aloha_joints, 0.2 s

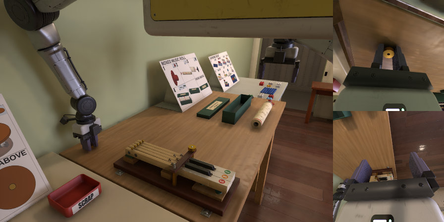R joints 48 3 -53 84 41 -110 57, 517 23 270, 0 0 -100, 0 -100 0, 94. L joints -36 78 -35 89 64 -20 113, 107 595 17, 0 0 -100, 100 10 0, 25. Torso joints 516. Camera -351 -65 455, 78 51 -37, 54 -84 -1
[-0.626, 1.355, -0.612, 1.546, 1.110, -0.353, 1.966, 0.27, 0.833, 0.054, -0.933, 1.465, 0.713, -1.916, 1.000, 1.00, 0.516]

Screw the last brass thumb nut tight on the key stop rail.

[-0.716, 1.431, -0.570, 1.640, 1.004, -0.330, 2.134, 0.23, 0.833, 0.054, -0.933, 1.465, 0.713, -1.915, 1.000, 1.00, 0.516]
